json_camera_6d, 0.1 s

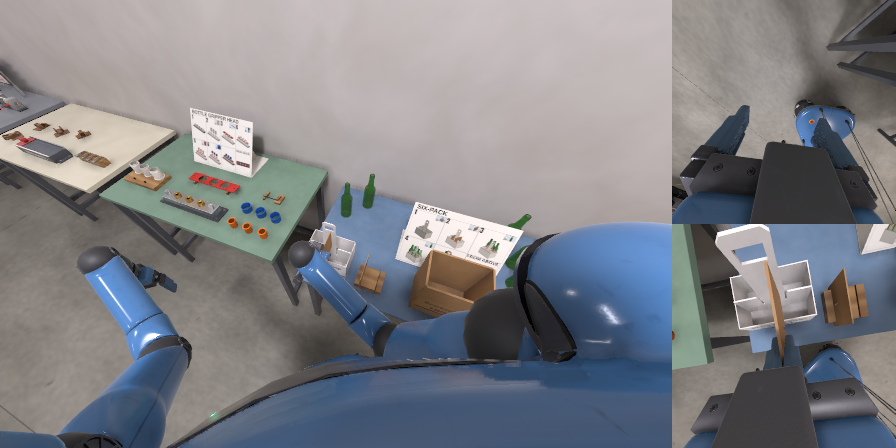R -53 122 833, 18 17 97, 93 29 -22, 6. L -599 226 747, 0 59 80, 96 -23 17, 94. Base. Head -16 54. Camera 988, 0 -59 -80
{"right": {"position": [-0.053, 0.122, 0.833], "rotation": [0.321, -0.941, 0.107, 0.930, 0.292, -0.223], "gripper": 0.006}, "left": {"position": [-0.599, 0.226, 0.747], "rotation": [-0.281, -0.772, 0.570, 0.960, -0.225, 0.168], "gripper": 0.094}, "base": [0.000, 0.000, 0.000], "head": [-0.285, 0.935]}

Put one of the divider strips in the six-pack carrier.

{"right": {"position": [-0.096, 0.108, 0.853], "rotation": [0.314, -0.944, 0.101, 0.933, 0.288, -0.215], "gripper": 0.000}, "left": {"position": [-0.599, 0.226, 0.747], "rotation": [-0.281, -0.772, 0.570, 0.960, -0.226, 0.167], "gripper": 0.094}, "base": [0.000, 0.000, 0.000], "head": [-0.285, 0.935]}
